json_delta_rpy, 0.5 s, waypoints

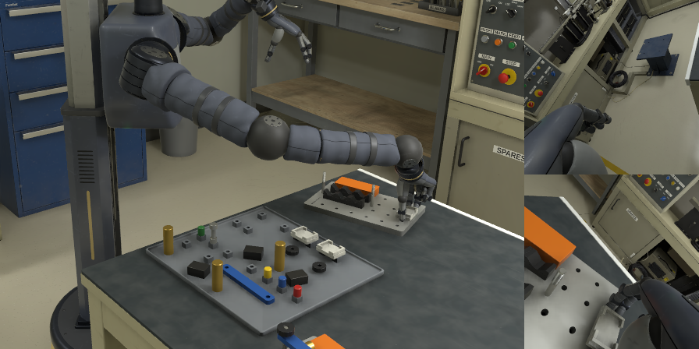R 693 -254 29, 1 0 -100, 54 84 1, 48, tips 15 15 124, 24 79 125, 6 79 125, -10 42 56, -22 42 51. L 423 293 256, 0 0 -100, -100 0 0, 96, tips 15 12 123, 21 -106 124, 4 -106 125, -12 -107 122, -28 -104 102. Base. Camera 275 -1794 802, 4 91 -41, 100 -3 3

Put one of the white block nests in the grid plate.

{"right": {"position": {"x": -0.1, "y": -0.7, "z": 7.9}, "grip": 0.59, "thumb": {"thumb_x": 0.3, "thumb_y": -4.6, "thumb_z": 0.2}, "index": {"index_x": 0.2, "index_y": 4.8, "index_z": 0.2}, "middle": {"middle_x": 0.1, "middle_y": 4.7, "middle_z": 0.2}, "ring": {"ring_x": -0.1, "ring_y": 0.2, "ring_z": -0.2}, "little": {"little_x": 0.4, "little_y": 0.0, "little_z": 0.0}}, "left": {"position": {"x": 0.0, "y": 0.1, "z": 0.0}}, "base": {"forward": 0.1, "left": 0.0, "turn_left": 0.0}}
